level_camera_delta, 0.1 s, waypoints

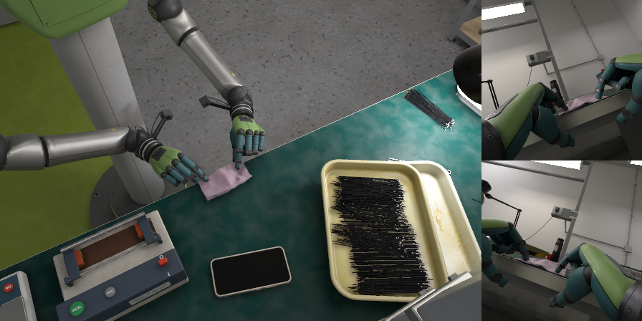R -81 780 435, 77 46 -44, 24 -85 -47, 37, tips 8 -3 124, 21 54 125, 6 45 63, -10 43 56, -22 42 51. L 12 782 481, -6 47 -88, -25 85 47, 38, tips 11 3 124, 21 -58 126, 6 -43 74, -10 -40 66, -21 -39 59. Camera 783, 2 85 53, 100 -2 0

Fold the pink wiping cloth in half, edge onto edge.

R501495499500500500499t500500500i500500500m500500500r500499501l500500500 L503494500500500500497t500500501i499503499m500500500r500500500l500500500
